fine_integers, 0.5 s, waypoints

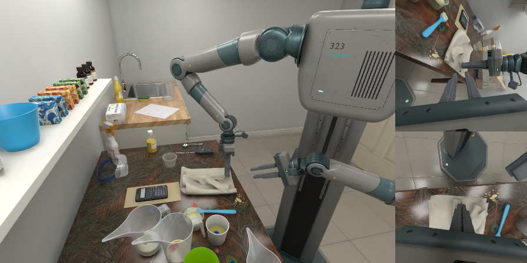R 106 -371 843, 16 13 -98, 82 53 20, 2. L 109 -234 912, 0 -85 -53, -17 -52 83, 24. Camera 862 -38 1508, -73 -50 -46, -56 83 0
10562,-37119,84340,14503,26823,2938,174,10938,-23384,91235,21255,-1816,986,2442

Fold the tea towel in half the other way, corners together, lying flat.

10152,-37766,84848,14196,26494,4263,385,10992,-23372,91224,21255,-1810,976,2442
